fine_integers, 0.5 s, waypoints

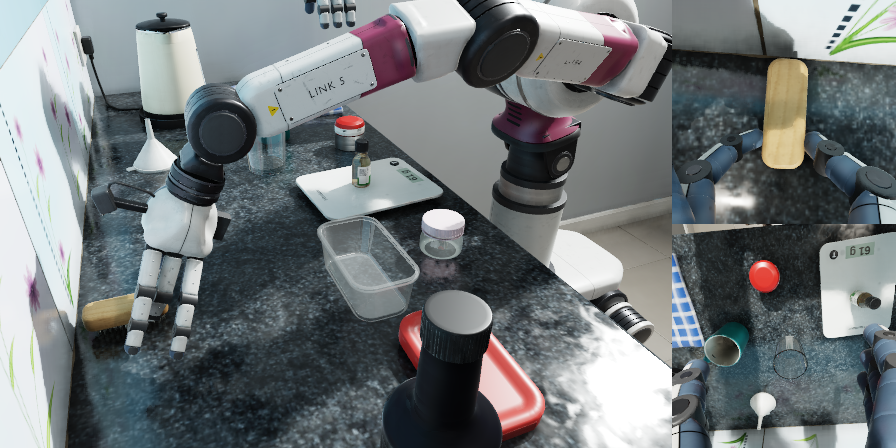R 497 -85 1181, 0 0 -100, 0 100 0, 126, tips 0 -75 145, 23 74 147, 0 74 147, -23 74 147. L 859 297 935, 47 -1 -88, -1 -100 0, 32, tips 0 25 145, 23 -99 132, 0 -24 146, -23 -99 132. Camera 816 830 1330, -30 -80 -52, -94 35 -1
49680,-8459,118070,11,31413,-27,12610,0,-7532,14508,2303,7365,14673,0,7365,14673,-2303,7365,14673,85896,29657,93466,30416,-192,7659,3155,0,2515,14492,2303,-9863,13242,0,-2410,14613,-2303,-9920,13220

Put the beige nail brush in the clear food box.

49620,-8407,118113,-2,31420,7,12610,0,-7528,14510,2303,7360,14675,0,7360,14675,-2303,7360,14675,85061,29763,96812,30417,-182,7661,1655,0,1376,14095,2303,-8768,14062,0,-869,14145,-2303,-9025,13959
